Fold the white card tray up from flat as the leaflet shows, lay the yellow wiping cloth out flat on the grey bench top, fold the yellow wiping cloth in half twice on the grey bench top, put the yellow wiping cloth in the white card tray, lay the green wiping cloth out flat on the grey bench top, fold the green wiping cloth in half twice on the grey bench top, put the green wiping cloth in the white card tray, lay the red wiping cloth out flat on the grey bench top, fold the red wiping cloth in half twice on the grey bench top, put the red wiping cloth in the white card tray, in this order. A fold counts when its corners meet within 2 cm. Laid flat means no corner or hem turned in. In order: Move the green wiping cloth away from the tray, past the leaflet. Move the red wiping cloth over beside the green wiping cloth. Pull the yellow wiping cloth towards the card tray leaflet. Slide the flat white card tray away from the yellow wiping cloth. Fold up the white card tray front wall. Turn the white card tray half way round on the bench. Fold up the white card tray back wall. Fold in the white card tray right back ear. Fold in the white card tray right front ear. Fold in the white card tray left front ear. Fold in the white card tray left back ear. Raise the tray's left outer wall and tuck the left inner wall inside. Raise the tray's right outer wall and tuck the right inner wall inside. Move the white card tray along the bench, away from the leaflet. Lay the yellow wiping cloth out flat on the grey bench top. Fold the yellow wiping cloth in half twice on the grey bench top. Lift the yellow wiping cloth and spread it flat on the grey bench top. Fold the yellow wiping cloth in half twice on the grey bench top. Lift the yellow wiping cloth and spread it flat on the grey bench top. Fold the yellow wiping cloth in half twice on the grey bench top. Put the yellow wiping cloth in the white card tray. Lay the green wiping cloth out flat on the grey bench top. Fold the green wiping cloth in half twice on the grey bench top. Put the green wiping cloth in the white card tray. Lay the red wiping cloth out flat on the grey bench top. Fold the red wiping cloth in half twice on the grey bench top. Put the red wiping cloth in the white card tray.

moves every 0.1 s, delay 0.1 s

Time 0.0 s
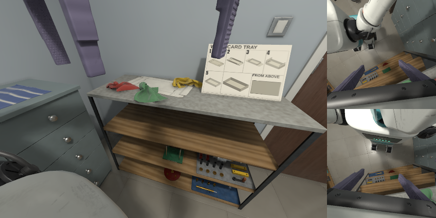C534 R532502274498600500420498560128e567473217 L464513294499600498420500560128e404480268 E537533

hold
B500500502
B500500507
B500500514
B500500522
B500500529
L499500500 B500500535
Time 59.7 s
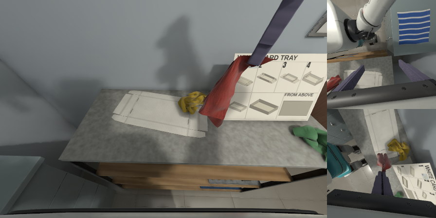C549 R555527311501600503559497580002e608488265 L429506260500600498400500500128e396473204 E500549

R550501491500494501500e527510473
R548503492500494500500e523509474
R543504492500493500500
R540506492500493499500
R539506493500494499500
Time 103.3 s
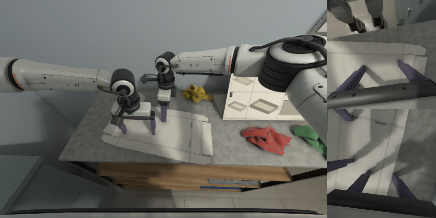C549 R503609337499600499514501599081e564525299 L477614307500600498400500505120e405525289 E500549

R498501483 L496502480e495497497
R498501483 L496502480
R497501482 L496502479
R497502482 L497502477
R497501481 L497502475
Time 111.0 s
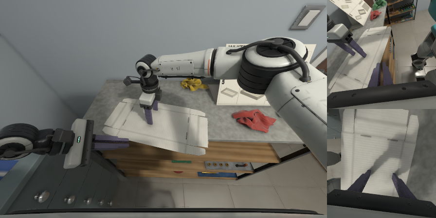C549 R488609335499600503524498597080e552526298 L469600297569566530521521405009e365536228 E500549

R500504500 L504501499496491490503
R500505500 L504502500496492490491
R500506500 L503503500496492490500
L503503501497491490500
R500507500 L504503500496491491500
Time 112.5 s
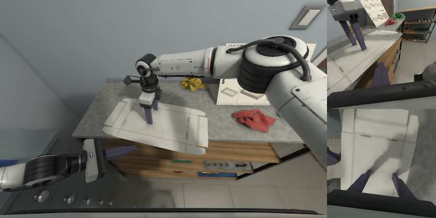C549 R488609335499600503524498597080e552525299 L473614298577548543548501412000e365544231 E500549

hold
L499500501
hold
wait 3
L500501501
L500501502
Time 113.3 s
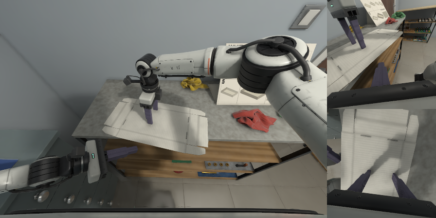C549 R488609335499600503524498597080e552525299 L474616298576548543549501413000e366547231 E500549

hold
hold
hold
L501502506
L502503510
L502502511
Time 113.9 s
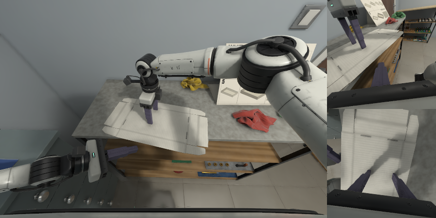C549 R488609335499600503524498597080e552525299 L474616299576548543549501413000e366547232 E500549

L501501510
L501498508
L501495506
L501492504
L501491503
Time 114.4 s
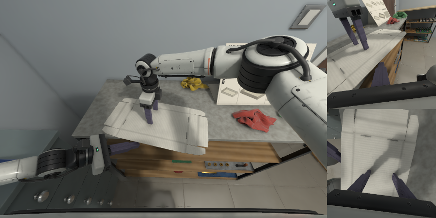C549 R488609335499600503524498597080e552525299 L475616303576548543549501413000e367547236 E500549

L501490504
L501490505
L501490506
L502490505
L502489505
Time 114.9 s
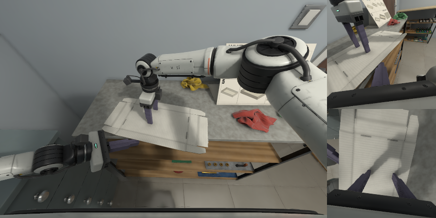C549 R488609335499600503524498597080e552525299 L475611305576549543549501413000e366544237 E500549

L502489505
L502490504
L501492503
L502491504
L502491506
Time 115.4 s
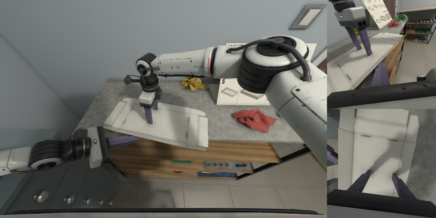C549 R488608335499600502524499597080e552525298 L475608306576549543549501413000e366542238 E500549

L503492509
L504493511
L503494509
hold
hold
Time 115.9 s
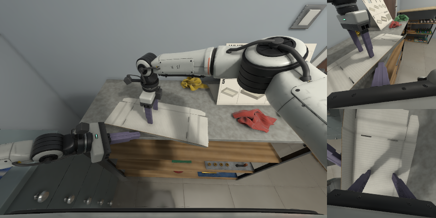C549 R489608335499600501524499597080e552526298 L476605309576550542549501413000e367542240 E500549

hold
hold
L501497506
L501495509
L501494510
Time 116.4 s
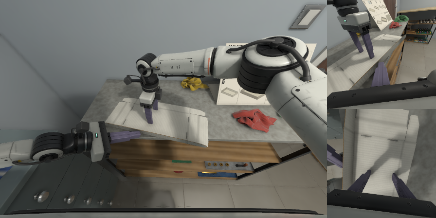C549 R489609335499600502524498597080e552526299 L477605310576549543548501413000e367541241 E500549

L501495511
L501497510
L501498510
L500499510
L500500510
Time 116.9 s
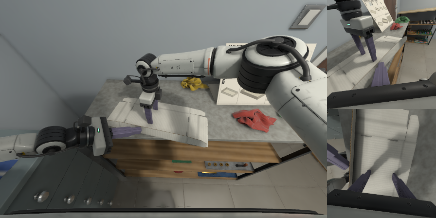C549 R488609335499600503524498597080e552525299 L478603314576548543548501412000e368541244 E500549

L500501509
L500501509
L500501509
L500502509
L500502509
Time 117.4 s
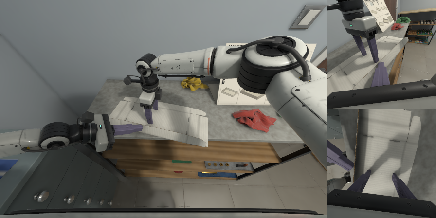C549 R488609335499600503524498597080e552526299 L479602317577548542548501412000e369541247 E500549

L499504508
L499504507
L499504507
hold
L498503505
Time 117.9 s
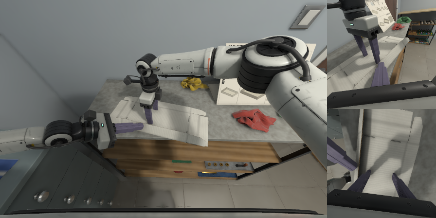C549 R488609335499600503524498597080e552526299 L479603319577548543548501412000e369541249 E500549

hold
hold
hold
L496498499
L494494495
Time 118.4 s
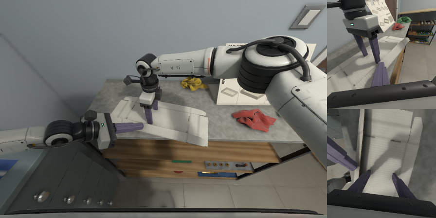C549 R488609335499600503524498597080e552526299 L479603319577548543548501412000e369541249 E500549

L492491492
L491491491
L489490489
L488489488
L486487486
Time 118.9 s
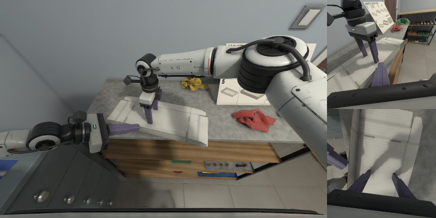C549 R488609335499600503524498597080e552525299 L475598314576548543549501413000e367538240 E500549

L487488486
L492492491
hold
hold
hold
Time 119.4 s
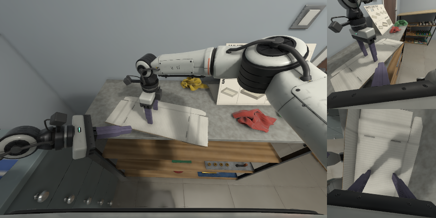C549 R488609335499600503524498597080e552525299 L470592308576548543549501413000e365536229 E500549

R499507499500500500480 L507511499
R499507499500500500460 L514520497
L515519498
L512513500
L508509504
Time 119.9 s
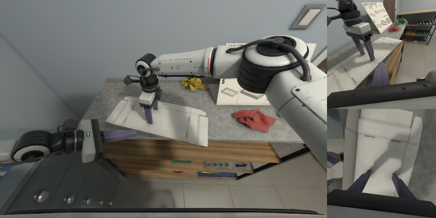C549 R488609335499600503524498597069e552525299 L475599307576548543548501413000e365538235 E500549

R501507501 L506507509
L504505514
L504503516
L503504516
L503504516e505497516
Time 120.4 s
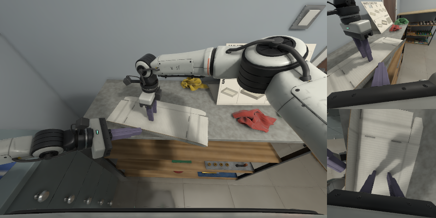C549 R488609335499600503524498597041e552526299 L479601312577547543548502412000e367541243 E500549

L502503515
L502503514
L501502513
L501501512
L501502511
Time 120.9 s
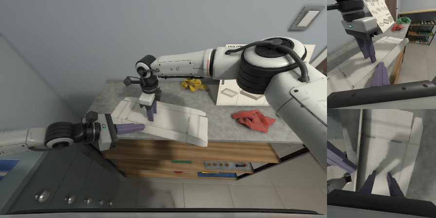C549 R488610335499600503524498597040e552526299 L480603319577548543548501412000e370541250 E500549

L501503509
L500504508
L500505508
L500507508
L500508508
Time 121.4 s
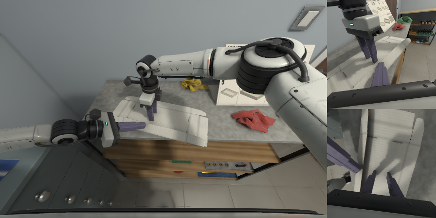C549 R488610336499600503525497597039e552526299 L481605321577548543548501412000e371541253 E500549

L500509507
L499510507
L499511506
L499512506
hold
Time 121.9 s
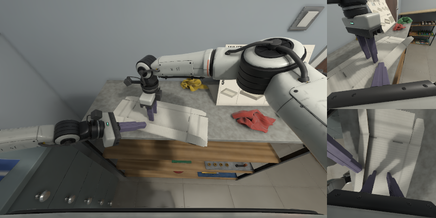C549 R488610336499600503525497597039e552526299 L481605322577547543548501412000e372542254 E500549

hold
hold
hold
hold
hold
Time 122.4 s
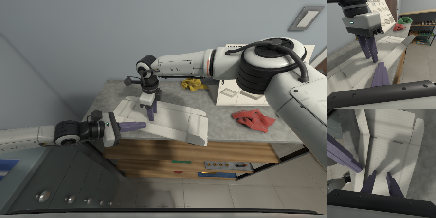C549 R488610336499600503525497597039e552526299 L481606323577546543548502412000e372543254 E500549

hold
hold
hold
hold
hold
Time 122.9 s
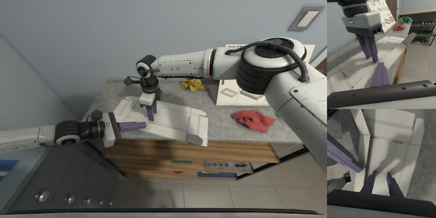C549 R488610336499600503525497597039e552526299 L481606323577546543548501412000e372543254 E500549

hold
hold
hold
hold
hold
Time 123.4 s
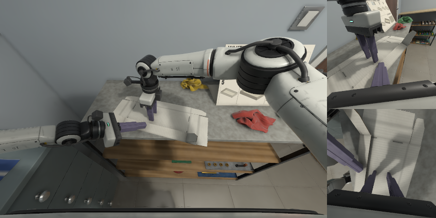C549 R488610336499600503525497597039e552526299 L481606323577547543548501412000e372543254 E500549

hold
L498502503
L497496501
L495491499
L494489497
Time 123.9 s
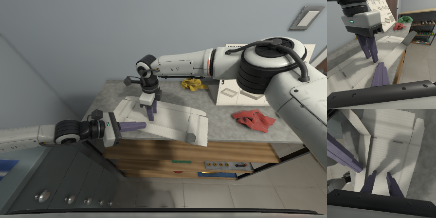C549 R488610335499600503525498597039e551526299 L481606322577548543548501412000e371542253 E500549

L493488495
L492488493
L491488491
L489489490
L488489490e493496478
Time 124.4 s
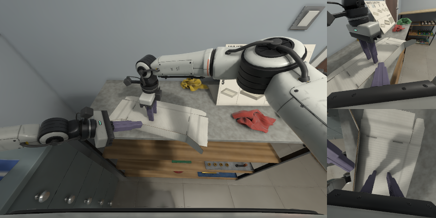C549 R488610335499600503525498597039e551526299 L478599318576548543549501413000e369536247 E500549

L489489490
L489490491
L490490493
L494494496
hold
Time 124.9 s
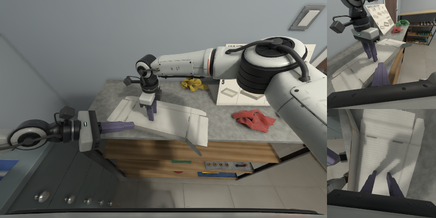C549 R488609335499600503525498597039e552526299 L471593313576548543549501413000e365535235 E500549

hold
hold
L500500500
R500504499 L495500495
R500499498 L485500487
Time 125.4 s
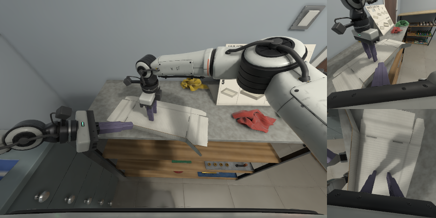C549 R488609335499600503525498597039e552526299 L471592312576548543549501413000e365535234 E500549

R500492498 L479500480
R500485500 L478500475
R501481498500500500497 L475502470
R502478493500502500500 L471505464
R502477487500503500495 L472505463
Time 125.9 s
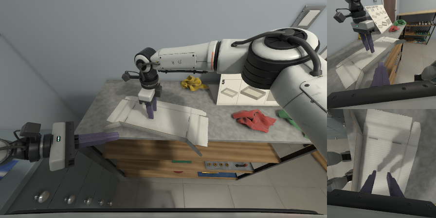C549 R489603334499600502525498597040e553523298 L458593299576548544549501413000e365537211 E500549

R502480481500503500505 L477505467
R501488472 L484504478
R499495463 L493503491
R498500460 L498502498
R498503463499501500500
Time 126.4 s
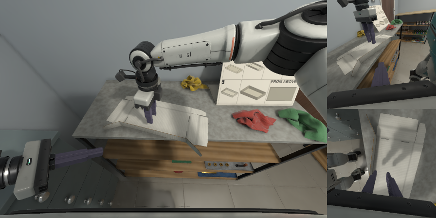C549 R489595319499600503528497596035e559514297 L450594287576548543549501413000e372538187 E500549

R498507473
R499511488
R500516497
R499520500
R499519500
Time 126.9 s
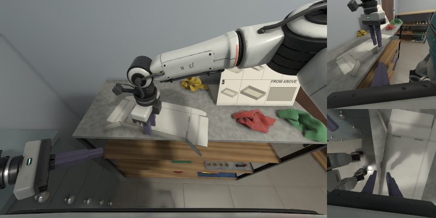C549 R488601310499600503529498596035e560514297 L449594287576548543549501413000e372538188 E500549

R499515501
R500509501
R500504500
R500501500
hold
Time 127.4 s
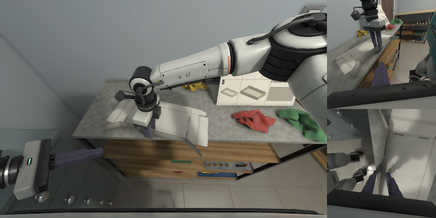C549 R488607310499600502529498596035e558518298 L449594287576548543549501413000e372538188 E500549

R500500500500500500465
hold
hold
hold
hold
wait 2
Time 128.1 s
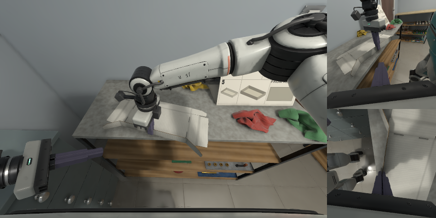C549 R488607310499600502529498596001e558518298 L449594287576548543549501413000e372538188 E500549

hold
hold
hold
R501500501
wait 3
R496499501500507500500
R492498502500515500500
R490498503500518500500
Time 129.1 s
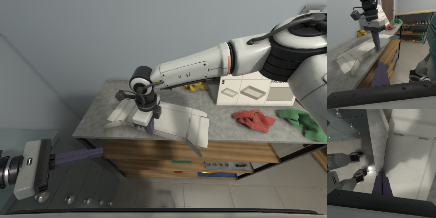C549 R488607311499600502533498595001e558518298 L449594287576548543549501413000e372538188 E500549

R491500504500518500500
R492500505500518500500
R492500505500518500500
R493500506500518500500
R494501507500518500500
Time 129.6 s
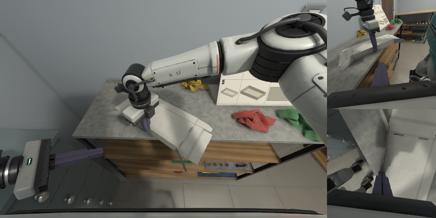C549 R483606313500600502563498578001e553518297 L449594287576548543549501413000e372538188 E500549

R494501508500518500500
R494500508500518500500
R494500508500518500500
R495500509500518500500e491498498
R497500510501518500500
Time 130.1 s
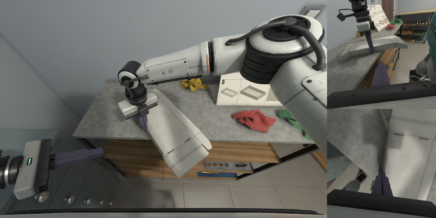C549 R480606317501600502585498552001e548519297 L449595287576548543549501413000e372538188 E500549

R497499511501517500500
R498499512500517500500
R498500513500518500500
R499500512500518500500
R499500512500518500500
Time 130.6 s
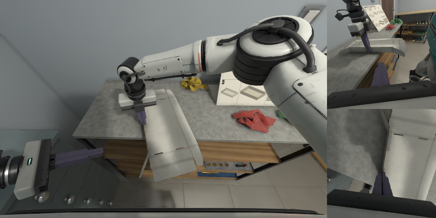C549 R479606323502600502598498521001e544519296 L449595287576548543549501413000e372538188 E500549

R500500513500518500500
R501501512500518500500
R502500512500518500500
R502500513501518500500
R503500513501518500500
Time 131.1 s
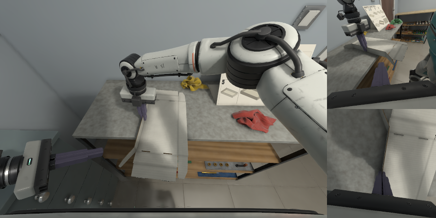C549 R479606328503600501599497490001e542521296 L450595287576548543549501413000e372538188 E500549

R504500512500517501500
R505500512500517501500
R506500512500518500500
R506500511500518500500
R506500511500518500500
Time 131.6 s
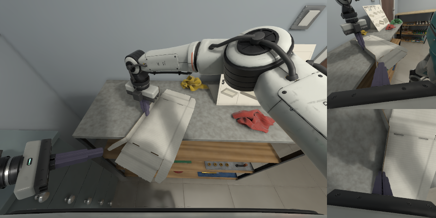C549 R481606335502600500589498454001e541522296 L449595287576548543549501413000e372538188 E500549

R507500512500518500500
R507500511500518500500
R507500510500518500500
R508500509500518500500
R509500509500518500500
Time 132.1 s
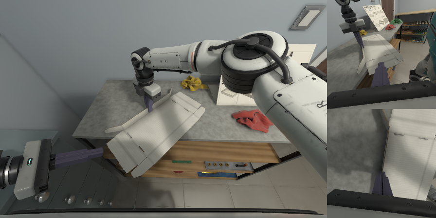C549 R485606341502600499568498427001e541524296 L449595287576548543549501413000e372538188 E500549

R510501509500518500500
R510501508500517500500
R510501507500517500500
R510500506500518500500
R510500505500518500500
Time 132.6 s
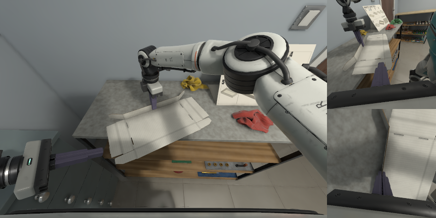C549 R490607345502600498540498408001e542524296 L449595287576548543549501413000e372538188 E500549

R510500505500518500500
R510501504500518500500
R511501503500518500500
R510500502500516500500
R506500501500510500500
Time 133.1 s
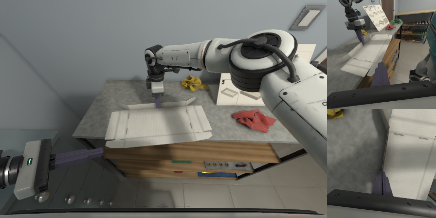C549 R495607348502600498506498400001e546523297 L450595287576548543549501413000e372538188 E500549

hold
hold
R504500500500508500500
R508500499500514500500
R507500500500510500500
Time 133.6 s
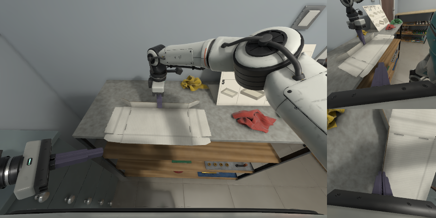C549 R497607348501600497493498400001e548522297 L450595287576548543549501413000e372538188 E500549

hold
R500500500500501500500
hold
hold
R500500496
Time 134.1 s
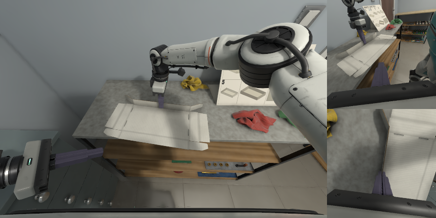C549 R499607348501600497483498401001e549521297 L450595287576548543549501413000e372538188 E500549

R500500493
R500500495
hold
hold
R500500499500500500540
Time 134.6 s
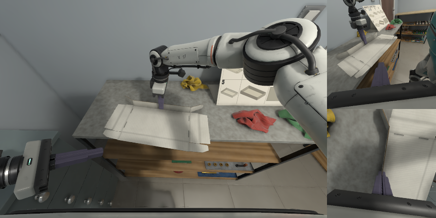C549 R499607346501600497483498401001e551520297 L449595287576548543549501413000e372538188 E500549

R500500499500500500540
R500500500500500500540
R500501500500500500540
R500501500500500500540
R500500500500500500540
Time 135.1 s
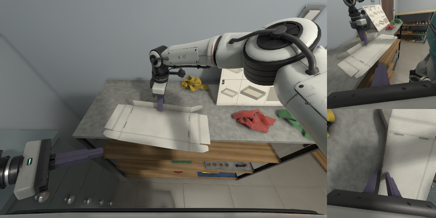C549 R499607346501600497483498401040e551520297 L449595287576548543549501413000e372538188 E500549

R500500500500500500540
R500500500500500500540
R500500500500500500540
R500500500500500500536
hold
